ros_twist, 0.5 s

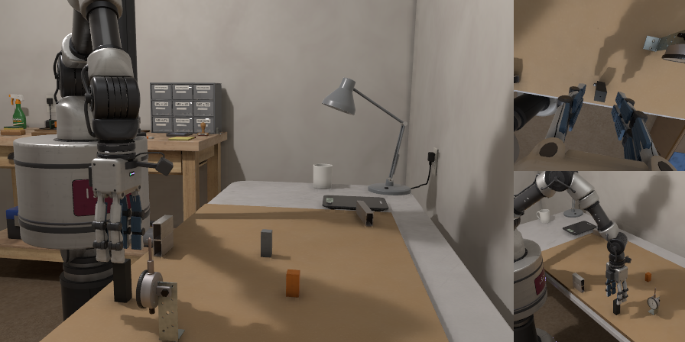R 520 -83 104, 0 0 -100, 67 -74 0, 59. Camera 1312 -349 373, -80 57 -17, 58 82 1

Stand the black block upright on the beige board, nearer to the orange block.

twist: {linear: {x: 0.001, y: 0.000, z: -0.074}, angular: {x: 0.00, y: 0.00, z: 0.00}}
gripper: {position: 0.042}
